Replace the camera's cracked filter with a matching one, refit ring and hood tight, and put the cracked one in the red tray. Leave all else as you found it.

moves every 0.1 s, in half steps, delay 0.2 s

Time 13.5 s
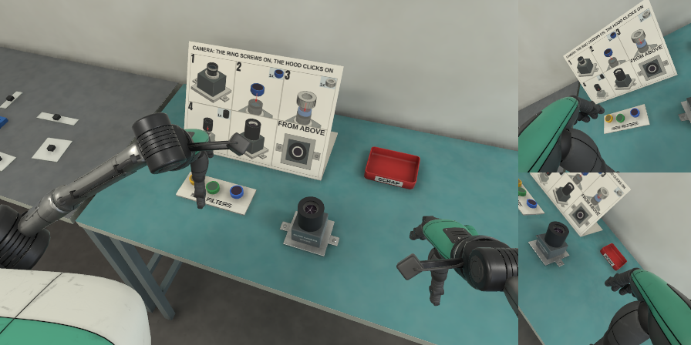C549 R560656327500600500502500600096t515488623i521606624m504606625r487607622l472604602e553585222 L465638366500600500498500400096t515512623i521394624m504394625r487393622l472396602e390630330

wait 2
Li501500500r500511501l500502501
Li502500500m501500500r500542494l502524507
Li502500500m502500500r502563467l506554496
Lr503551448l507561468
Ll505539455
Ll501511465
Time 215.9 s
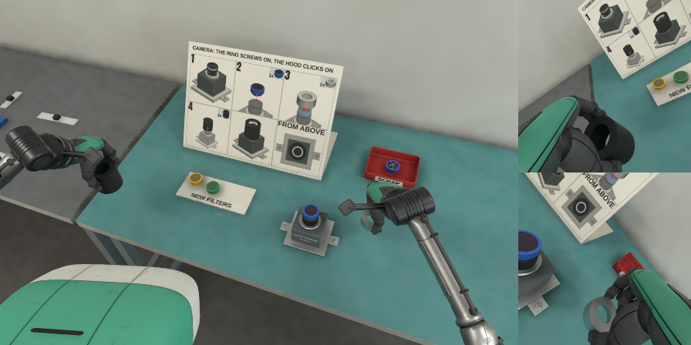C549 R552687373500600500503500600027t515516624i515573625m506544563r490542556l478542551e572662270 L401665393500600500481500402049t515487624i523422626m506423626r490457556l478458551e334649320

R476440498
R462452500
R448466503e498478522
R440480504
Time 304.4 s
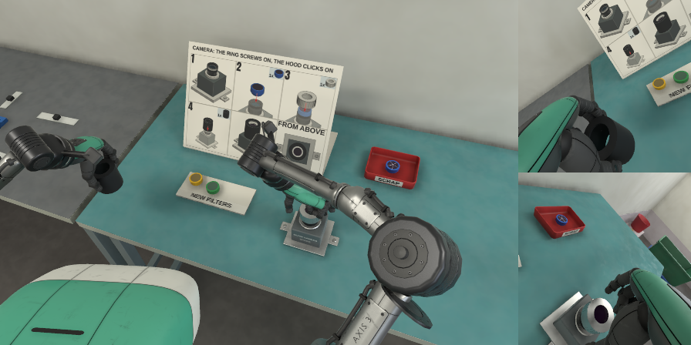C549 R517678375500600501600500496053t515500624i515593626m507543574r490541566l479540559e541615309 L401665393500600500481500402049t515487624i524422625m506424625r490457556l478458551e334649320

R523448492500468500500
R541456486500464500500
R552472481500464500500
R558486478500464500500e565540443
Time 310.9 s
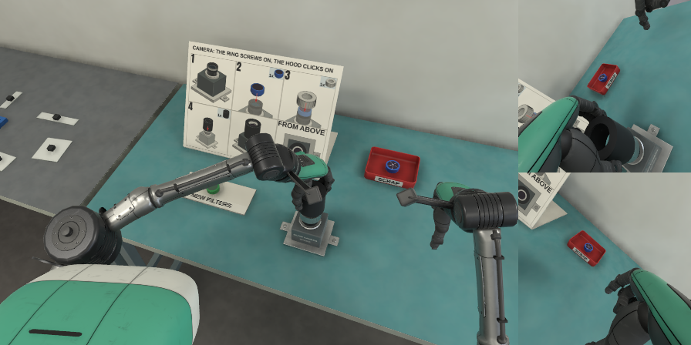C549 R575667354500600500530500595053t515500624i515593626m507543574r490540566l479539560e570678271 L516671376500600500422500437049t515487624i524422625m506424625r490457556l478458551e417638335

L502508500
L502508500
L502508500
L500510500
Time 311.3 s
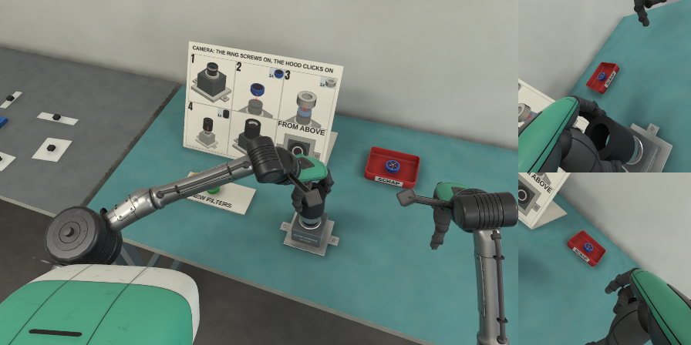C549 R575667354500600500530500595053t515500624i515593626m507543574r490540566l479539560e570678271 L517673376500600500422500437049t515487624i524422625m506424625r490457556l478458551e417639335

L500510498
L498510498
L498510498e498496502
L500510500
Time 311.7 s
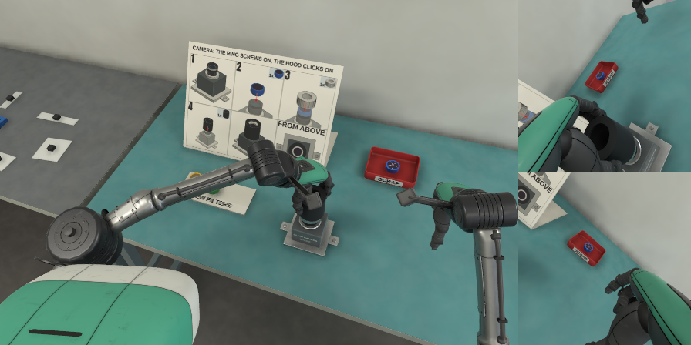C549 R575667354500600500530500595053t515500624i515593626m507543574r490540566l479539560e570678271 L517676376500600500422500437049t515487624i524422625m506424625r490457556l478458551e417640336

L500510500
L502508498
L500510498
L500512498
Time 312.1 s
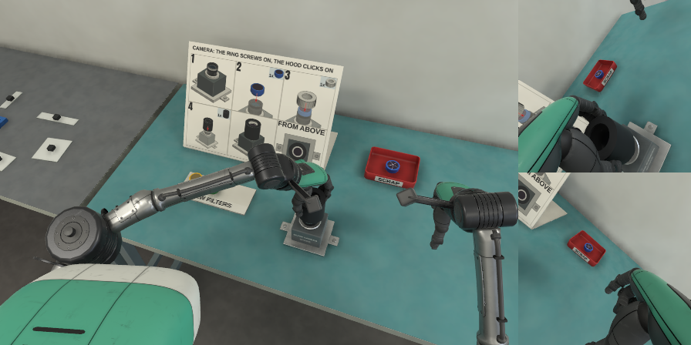C549 R575667354500600500530500595053t515500624i515593626m507543574r490540566l479539560e570678271 L517678376500600500422500437049t515487624i524422625m506424625r490457556l478458551e416640336

L498512500
L498512500
L498510502
L498510500
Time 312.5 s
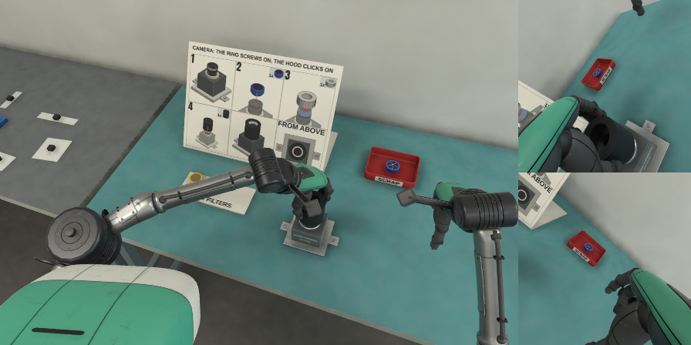C549 R575667354500600500530500595053t515500624i515593626m507543574r490540566l479539560e570678271 L517680376500600500422500437049t515487624i524422625m506424625r490457556l478458551e416641336

L498510500
L498510500
L498510500
L500508500
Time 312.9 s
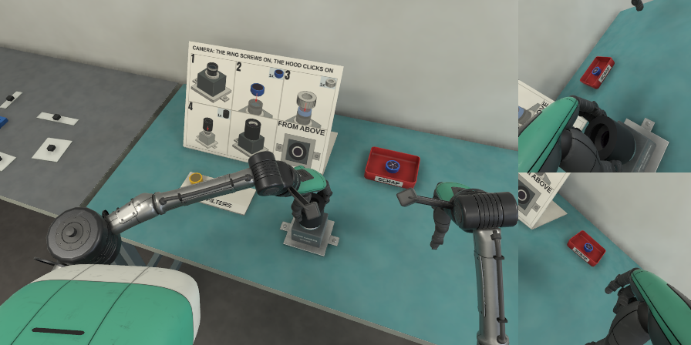C549 R575667354500600500530500595053t515500624i515593626m507543574r490540566l479539560e570678271 L516683376500600500422500437049t515487624i524422625m506424625r490457556l478458551e416642337

L500506500
L500504500
L498504500
L500504500
